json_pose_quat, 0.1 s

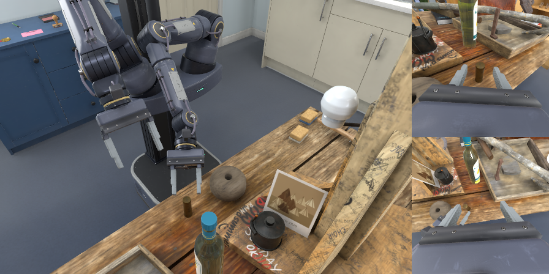R 529 -401 268, 64 -6 -76, -9 -100 0, 92. L 568 -304 83, 73 -55 -41, -60 -80 0, 60. Camera 995 -570 748, -58 46 -67, 63 77 -1
{"right": {"position": [0.529, -0.401, 0.268], "rotation": [0.016, 0.938, -0.041, 0.343], "gripper": 0.092}, "left": {"position": [0.568, -0.304, 0.083], "rotation": [0.170, 0.796, -0.266, 0.517], "gripper": 0.060}}

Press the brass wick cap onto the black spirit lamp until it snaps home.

{"left": {"position": [0.585, -0.316, 0.073], "rotation": [0.171, 0.795, -0.266, 0.517]}}
